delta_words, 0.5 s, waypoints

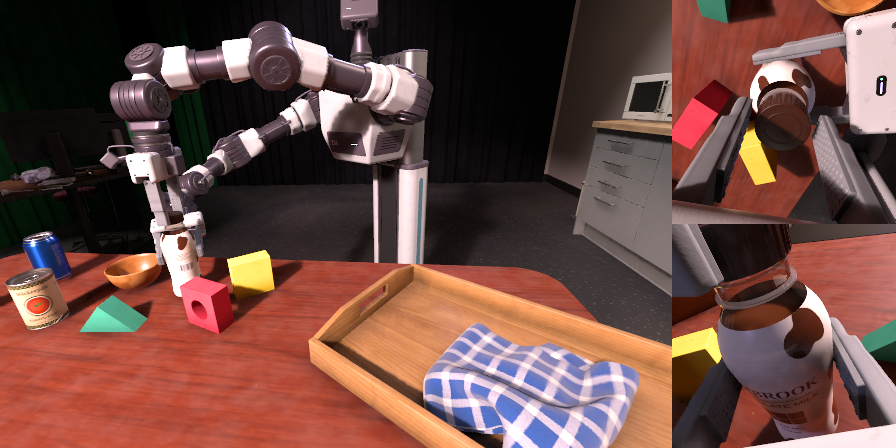R -343 275 585, 40 23 -89, -91 0 -41, 64. L -350 198 601, 0 100 0, 4 0 100, 52. Camera 373, -2 35 94, 100 5 0

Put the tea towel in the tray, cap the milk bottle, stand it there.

R right 0 tipaway 0 close 22 L left 1 ccw 57
